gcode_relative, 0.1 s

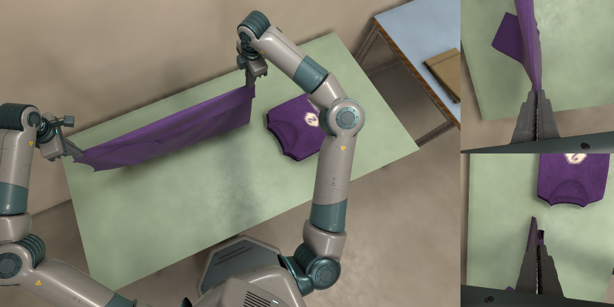R 698 -310 385, 0 0 -100, -100 -1 0, 4. L 692 321 386, 1 0 -100, -100 -1 -1, 4. Base. Camera 200 -48 1234, 32 -10 -94, -40 -92 -3

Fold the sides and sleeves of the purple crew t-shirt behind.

T1 G91 G1 X0.2 Y-0.5 Z0.3 A0.0 B0.0 C0.0 S0.7
T2 G91 G1 X0.1 Y-0.5 Z0.5 A-0.2 B0.3 C0.0 S0.4
